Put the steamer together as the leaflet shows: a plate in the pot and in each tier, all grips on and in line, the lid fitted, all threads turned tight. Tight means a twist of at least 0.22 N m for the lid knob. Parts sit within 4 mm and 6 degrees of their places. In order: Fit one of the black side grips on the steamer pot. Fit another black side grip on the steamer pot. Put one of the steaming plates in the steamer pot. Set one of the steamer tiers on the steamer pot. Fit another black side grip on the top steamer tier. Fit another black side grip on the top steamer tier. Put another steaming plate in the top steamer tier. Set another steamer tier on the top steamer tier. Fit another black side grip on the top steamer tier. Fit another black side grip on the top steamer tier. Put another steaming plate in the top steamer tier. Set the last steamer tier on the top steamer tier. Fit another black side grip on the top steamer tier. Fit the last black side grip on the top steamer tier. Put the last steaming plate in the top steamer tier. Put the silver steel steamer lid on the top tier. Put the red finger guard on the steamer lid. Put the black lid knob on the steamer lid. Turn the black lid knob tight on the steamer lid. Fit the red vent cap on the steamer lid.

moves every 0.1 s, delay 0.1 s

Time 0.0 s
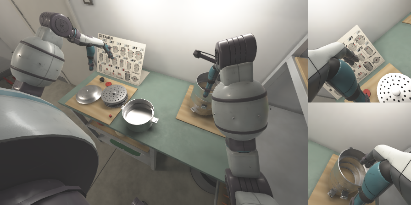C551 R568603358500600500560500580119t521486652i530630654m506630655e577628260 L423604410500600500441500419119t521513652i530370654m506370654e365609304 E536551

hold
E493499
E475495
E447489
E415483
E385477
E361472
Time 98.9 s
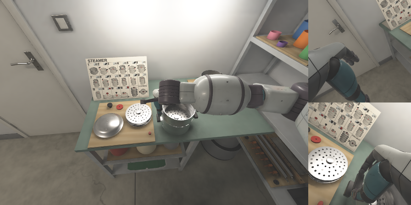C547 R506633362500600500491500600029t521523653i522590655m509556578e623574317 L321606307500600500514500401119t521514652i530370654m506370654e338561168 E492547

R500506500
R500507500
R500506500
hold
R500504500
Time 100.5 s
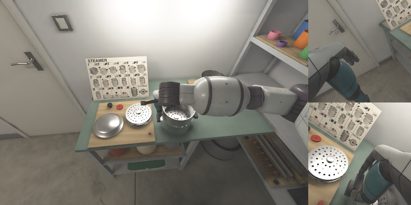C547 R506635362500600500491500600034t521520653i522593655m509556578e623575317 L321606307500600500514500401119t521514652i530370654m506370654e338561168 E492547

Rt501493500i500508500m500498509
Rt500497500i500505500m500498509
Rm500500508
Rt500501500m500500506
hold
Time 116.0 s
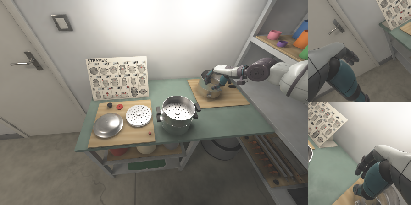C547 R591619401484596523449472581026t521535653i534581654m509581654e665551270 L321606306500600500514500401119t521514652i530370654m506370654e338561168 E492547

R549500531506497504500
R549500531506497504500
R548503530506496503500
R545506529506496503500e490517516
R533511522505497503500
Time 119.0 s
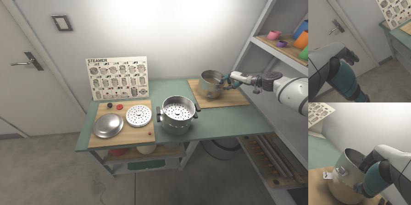C547 R624641421473590535445456571012t522541653i534574655m509573655e656573279 L321606307500600500514500401119t521514652i530370654m506370654e338561168 E492547

Rt500504500i500495500m500495500
Rt500504500i500495500m500494500
Rt499504500i500499500m500500499
Rt499500500i500499500m499498499
Rt501510497i498494498m499493497
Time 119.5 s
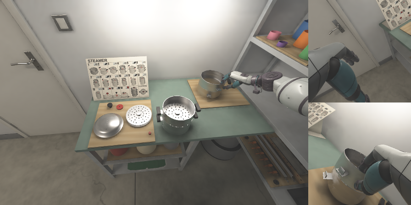C547 R624641421473590535445456571003t521546653i534570655m509569655e656573279 L321606307500600500514500401119t521514652i530370654m506370654e338561168 E492547

Rt503521492i497488495m499487494
Rt504529487i497485493m498485492
R500500500t504528488i498487494
Ri498486495m498485493
Ri497486495
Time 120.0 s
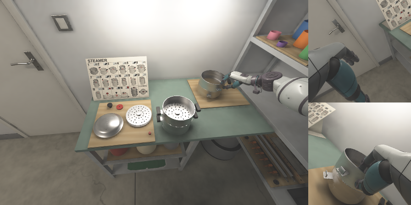C547 R624641421473590534445457572000t522548652i534567654m507567655e656573279 L321606307500600500514500401119t521514652i530370654m506370654e338561168 E492547

Rm500485492
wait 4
R500499501
hold
hold
hold
R499486500
R498473499501499500500t503527489
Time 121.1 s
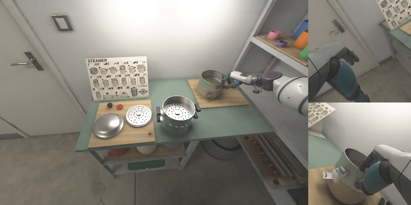C547 R623640421473590534445457572000t521548652i533567654m507566655e656573279 L321606307500600500514500401119t521514652i530370654m506370654e338561168 E492547

R494458496501494500500
R487453491501487501500
R476456486501479501500
R467467481501474501500e495495512
R460480477500472501500e492499516
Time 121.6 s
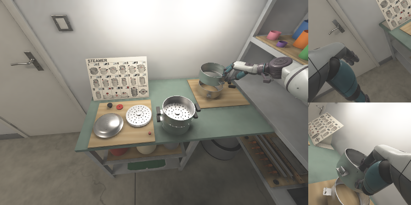C547 R614620416466590527428457555000t521548653i533567654m507566655e657567280 L321606307500600500514500401119t521514652i530370654m506370654e338561168 E492547

R456487475500471501500e490503518
R454492474500471501500e487507520
R453493473500471501500e485508522
R453492474499471501500e482507524
R453494473499471501500e481508526
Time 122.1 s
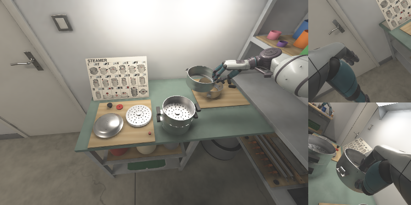C547 R591616402458591508411458514000t521547653i533567654m507566655e651569289 L321606307500600500514500401119t521514652i530370654m506370654e338561168 E492547

R452494474499471501500e479508527
R452494474499471501500e477507528
R452493474499471501500t502527488i497486494m501486492e475506529
R452494474499471501500e473507529
R452496474499472501500e471508529
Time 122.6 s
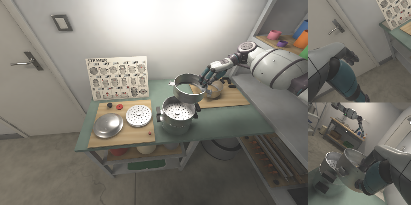C547 R568613388460591487414458470000t521547652i533567654m510566655e641571302 L321606306500600500514500401119t521514652i530370654m506370654e338561168 E492547

R454499475499473501500m498487493e470507528
R465505481499478501500e474507523
R477510487498485501500
R489508494498492501500
hold
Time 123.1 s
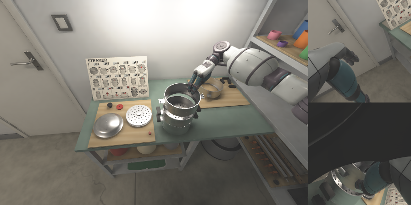C547 R553615379467591474428458444000t521548652i533566654m510567655e630575311 L321606306500600500514500401119t521514652i530370654m506370654e339561168 E492547

hold
hold
hold
R500499500499500501500
R500498499500501500500
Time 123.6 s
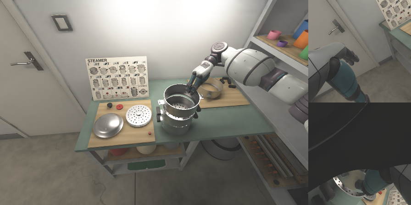C547 R553616379467591474429458444000t521547652i533566654m510567655e630575312 L321606306500600500514500401119t521514652i530370654m506370654e338561168 E492547

R500495498501502498500
R499493497502503497500
R499493497502504497500
R500497497501503498500t503527489i498487495m497485492
R500503499
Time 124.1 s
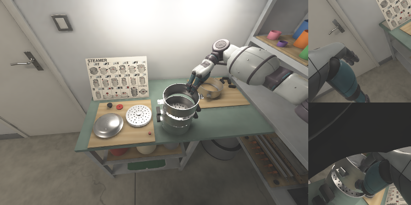C547 R552614378471593478424464446000t521547652i533567654m509567655e633573310 L321606306500600500514500401119t521514652i530370654m506370654e338561168 E492547

R500507500
R499507500
R498505499
R498504498499500502500
R499505498498500503500
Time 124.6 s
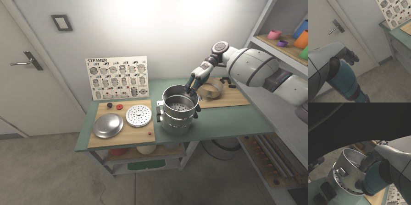C547 R552617378471593478424463446000t520547652i533566654m507567655e633574309 L321606306500600500514500401119t521514652i530370654m506370654e338561168 E492547

R500506500497500503500
R502508501497500503500
R502508502498500503500
R502507502498500503500
R501505501
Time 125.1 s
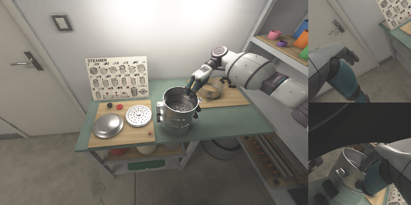C547 R552621378467591475426458448000t520547652i533566654m507567655e631577309 L321606306500600500514500401119t521514652i530370654m506370654e338561168 E492547

R501503501
hold
R500500500
Re502496500
hold
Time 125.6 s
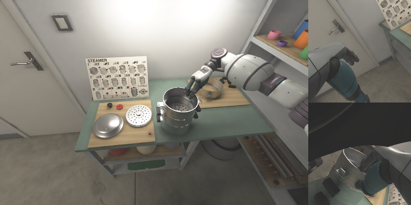C547 R553622378466591474426458448000t520547652i533566654m507567655e631577310 L321606306500600500514500401119t521514652i530370654m506370654e338561168 E492547

Rt505527489m500484491
hold
R500501500500500500500t502514496i499494498m500492496
Rt499500500i500499500m501500500
Rt500499500i500501500
R500501500m500501500
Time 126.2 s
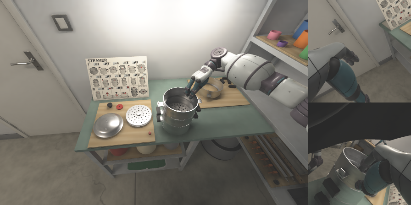C547 R553622378467591475426458448002t520545653i534567655m508568656e631576310 L321606306500600500514500401119t521514652i530370654m506370654e338561168 E492547

Rt500500499i500501499
Rt500500499m499501500
Rt501496500i500505500m499505499
Rt501493501i500509501m501509499
Rt502493501i500507501m502507499
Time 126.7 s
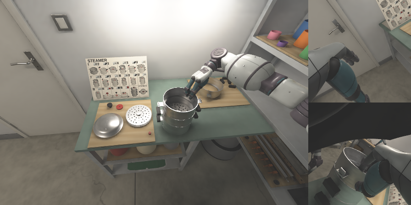C547 R553622378466591474426458448011t520541653i534573654m507573655e631577310 L321606306500600500514500401119t521514652i530370654m506370654e338561168 E492547

Rt501498501m502503500
hold
hold
R500489500
R500478500
R500468500
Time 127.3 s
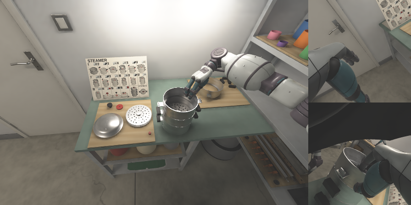C547 R553618378466591475426458448017t521539654i534576655m509577655e632575310 L321606306500600500514500401119t521514652i530370654m506370654e338561168 E492547

R500466500
R500470500
R500477500500500500500e503489501
R500489500
R500495500
